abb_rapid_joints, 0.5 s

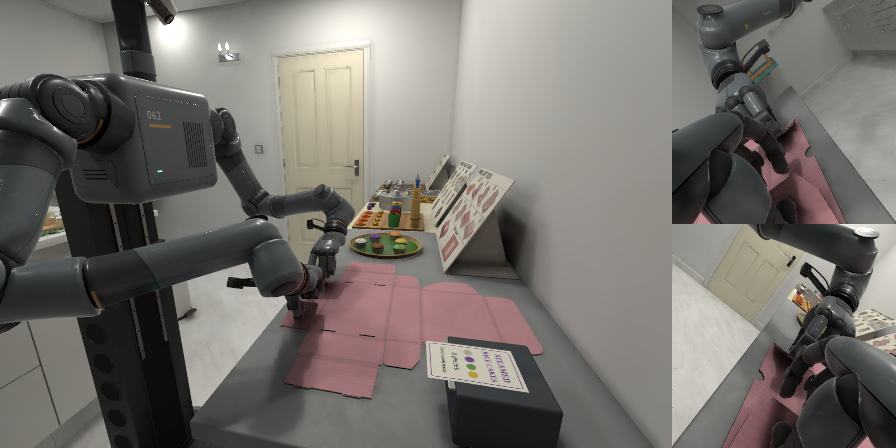R joints 10 42 -33 115 83 -59 -56, 425 -48 21, 1 31 -95, 2 95 31, 12, tips 18 27 106, 26 67 107, 6 44 70, -13 40 63. L joints 4 29 -21 113 77 -75 -61, 428 65 23, 0 -31 -95, 1 95 -31, 12, tips 18 -27 107, 26 -66 108, 6 -44 71, -13 -41 63. Torso joints 738. Base. Camera 638 -622 362, -23 94 -25, 97 23 -2
T_ROB_R: MoveAbsJ [10.1,41.6,-33.5,114.5,83.0,-58.8,-55.6], vmax, fine, tool0;
T_ROB_R: g_MoveTo 11.7;
T_ROB_R: Set_thumb [17.7,27.1,106.5];
T_ROB_R: Set_index [25.8,66.6,107.5];
T_ROB_R: Set_middle [5.6,43.9,70.4];
T_ROB_R: Set_ring [-13.2,40.5,62.6];
T_ROB_L: MoveAbsJ [3.9,29.1,-21.2,112.6,76.9,-74.6,-61.2], vmax, fine, tool0;
T_ROB_L: g_MoveTo 11.9;
T_ROB_L: Set_thumb [17.6,-26.8,106.6];
T_ROB_L: Set_index [25.8,-66.4,107.8];
T_ROB_L: Set_middle [5.6,-43.9,70.9];
T_ROB_L: Set_ring [-13.2,-40.7,62.8];
Set_torso [738.5];
Set_base [0.0,0.0,0.0];

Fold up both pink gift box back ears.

T_ROB_R: MoveAbsJ [18.3,47.7,-31.4,117.6,81.1,-68.4,-44.6], vmax, fine, tool0;
T_ROB_R: g_MoveTo 23.2;
T_ROB_R: Set_thumb [16.6,18.1,107.6];
T_ROB_R: Set_index [26.1,73.1,108.4];
T_ROB_R: Set_middle [5.6,43.9,74.8];
T_ROB_R: Set_ring [-13.2,40.4,67.1];
T_ROB_L: MoveAbsJ [12.2,34.9,-19.6,115.9,74.8,-83.3,-50.4], vmax, fine, tool0;
T_ROB_L: g_MoveTo 23.7;
T_ROB_L: Set_thumb [16.8,-18.4,107.6];
T_ROB_L: Set_index [26.2,-73.8,108.8];
T_ROB_L: Set_middle [5.6,-43.9,74.8];
T_ROB_L: Set_ring [-13.2,-40.2,66.7];
